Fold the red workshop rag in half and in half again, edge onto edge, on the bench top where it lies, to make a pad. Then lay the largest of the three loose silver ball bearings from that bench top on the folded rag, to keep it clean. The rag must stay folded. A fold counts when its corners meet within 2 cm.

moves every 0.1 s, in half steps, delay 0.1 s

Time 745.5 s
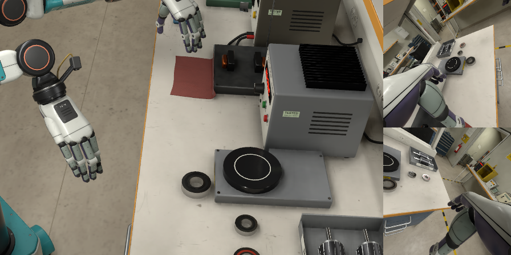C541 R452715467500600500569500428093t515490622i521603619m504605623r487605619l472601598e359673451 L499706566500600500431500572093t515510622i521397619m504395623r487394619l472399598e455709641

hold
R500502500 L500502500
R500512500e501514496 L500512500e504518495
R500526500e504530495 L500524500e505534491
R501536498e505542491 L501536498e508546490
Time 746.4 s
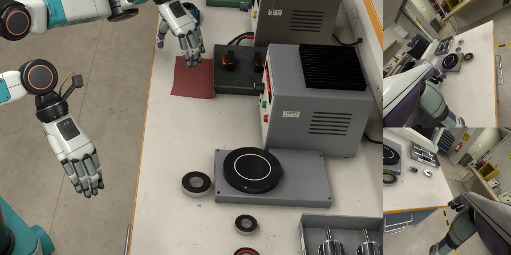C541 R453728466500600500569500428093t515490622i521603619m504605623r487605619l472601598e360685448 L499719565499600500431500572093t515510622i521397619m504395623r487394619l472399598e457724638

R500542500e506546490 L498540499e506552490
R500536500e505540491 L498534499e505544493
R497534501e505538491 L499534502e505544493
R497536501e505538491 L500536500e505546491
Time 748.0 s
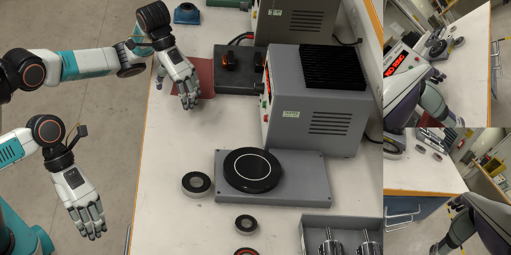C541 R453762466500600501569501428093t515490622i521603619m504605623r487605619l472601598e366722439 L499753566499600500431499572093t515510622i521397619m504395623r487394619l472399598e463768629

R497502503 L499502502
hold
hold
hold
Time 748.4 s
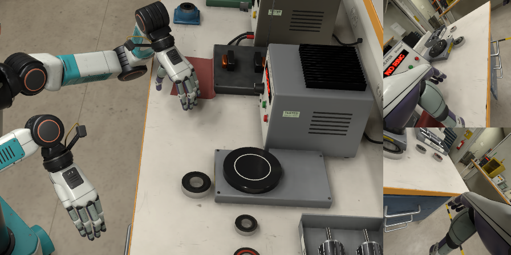C541 R452762467500600500569500428093t515490622i521603619m504605623r487605619l472601598e367725438 L499753566500600500431500572093t515510622i521397619m504395623r487394619l472399598e463771628

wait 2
R500500500 Li501500500r500504501
Lm501500500r500527503l501512505
Li502500500m502500500r501555491l504538505
Lr503562468l508559489
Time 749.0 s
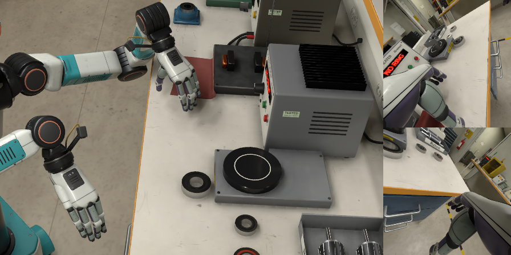C541 R452762467500600500569500428093t515490622i521603619m504605623r487605619l472601598e367725438 L499753566500600500431500572093t515510622i522397619m504395623r487402621l472401600e463771628

Lr504545457l509553470
Lr502520471l506530471
Lr501506485l504510483
Ll502502496
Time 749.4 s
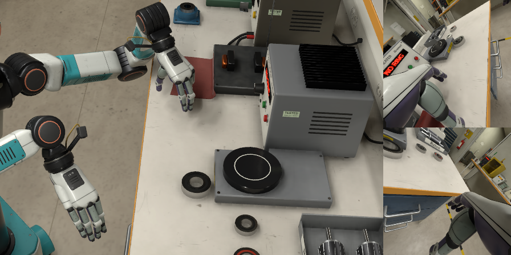C541 R452762467500600500569500428093t515490622i521603619m504605623r487605619l472601598e367725438 L499753566500600500431500572093t515510622i523397619m506395623r491467583l480464580e463771628

Lr501501496l502501498
Ri501500500r500496501 Ll502501497
Rm501500500r500473503l501488505 Lr500500498
Ri502500500m502500500r501446490l504462505
Rr503438468l508441489 Ll501500499
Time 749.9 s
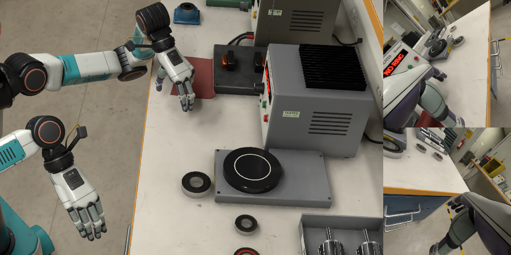C541 R452762467500600500569500428093t515490622i522603619m504605623r487597621l472599600e367725438 L499753566500600500431500572093t515510622i523397619m506395623r492469578l481468573e463771628

Rr504455457l509447470 Ll501500499
Rr502480472l507469469 Ll501500499
Rr501495489l504490483 Ll501500499
Rr500499497l502498496
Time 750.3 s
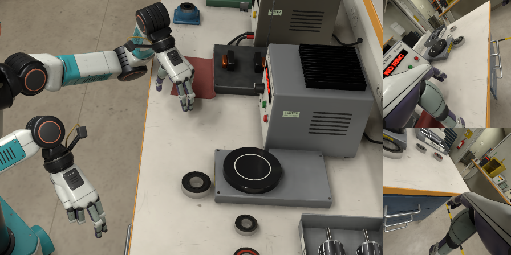C541 R452762467500600500569500428093t515490622i523603619m506605623r491533584l480535580e367725438 L499753566500600500431500572093t515510622i523397619m506395623r491468578l481468572e463771628

Rr501499497l501499497 L500498504500498500500t500497500i500502501m500503500
Rl501499498 L504496512500492500500t500494500i500505502m500506500
Rr500499497 L511494526497486501500t500491500i500508502m500509500e491500512
Rl501500498 L516494541497478503500t500489500i500510503m500510500e487500516
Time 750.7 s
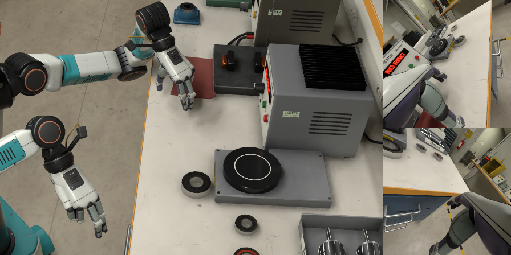C541 R452762467500600500569500428093t515490622i523603619m506605623r492532581l481532573e367725438 L500753567500600500429500570093t515507622i523399620m506398623r491468578l481468571e463771628

Rr500500498 L521492551497472503500t500489500i500509502m500511500e486500520
L525494552496468500500t500489500i500507502m500511500e483498521
L524496554496468500500t500490500i500508501m500511500e480496524
L523498556497468503500t500492500m500505500e480496524
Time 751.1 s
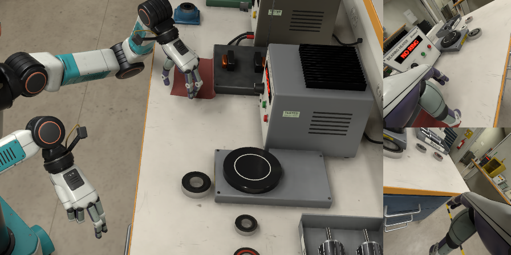C541 R452762467500600500569500428093t515490622i523603619m506605623r492532579l482532571e367725438 L504752577498600496416501555069t515494622i523410623m506411623r491468578l481468571e460771632

L524502554497470503500t500494500m500505500e481496523
L525506552497470501500i500503500e478498524
L523510552497470501500t500502500e476500523
L521516547497472501500t500501500i500502500e478504519
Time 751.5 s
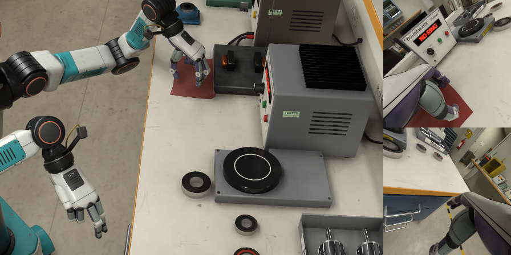C541 R452762467500600500569500428093t515490622i523603619m506605623r492532579l482532571e367725438 L510753589498600492406501534053t515485622i523416623m506419623r491468578l481468571e456771637

L516520536497476501500t500499500i500502500e479510515
L509520521497482501500t500498500
L501516509500488500500
L499508502t500495499i500499500m500504499r500501499l501500499
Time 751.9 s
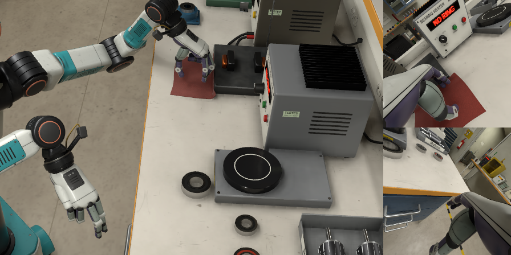C541 R452762467500600500569500428093t515490622i523603619m506605623r492532579l482532571e367725438 L513757596498599489401500517052t515485622i523419623m506419623r491468578l481468571e451772641

Lt500501500i500497500m500501500r500501500l501500500
Lt500501500i500501500
Lt500495499m500502500r500500499l501500499
L498504499t501485497i500507499m500507498r500501496l502500497
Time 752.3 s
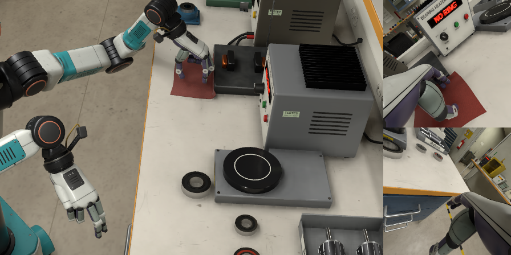C541 R452762467500600500569500428093t515490622i523603619m506605623r492532579l482532571e367725438 L513758597499599490401500514050t515485622i523418623m506421623r492469578l482468571e451773641

L500512496t500501500i501497500m501499500r500499500l501499500
L500520494i501499500l500499501
L500522496m500495501r500499502
L499518497i500501500
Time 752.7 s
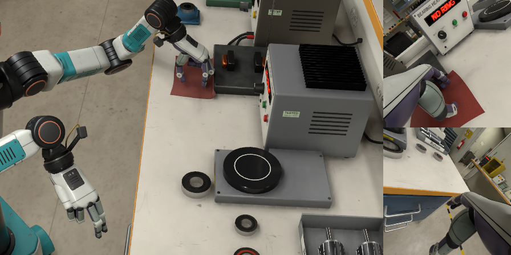C541 R452762467500600500569500428093t515490622i523603619m506605623r492532579l482532571e367725438 L513761596499600490401500514048t515482622i524419623m507421623r492468578l482468570e450774641

L499514497
L498510499
L498508499
L500506500
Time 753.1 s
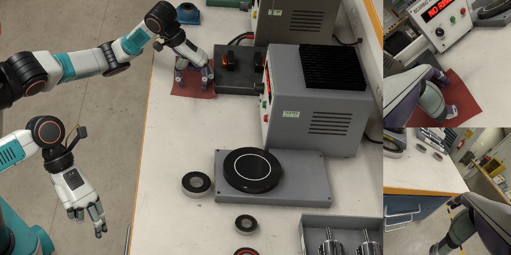C541 R452762467500600500569500428093t515490622i523603619m506605623r492532579l482532571e367725438 L513764595499599490401500514050t515484622i524420623m506420623r492468578l482467570e449777641

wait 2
L496502499
L493498497e495494507
L483498489m501500501e491490512
L473500481e492494510
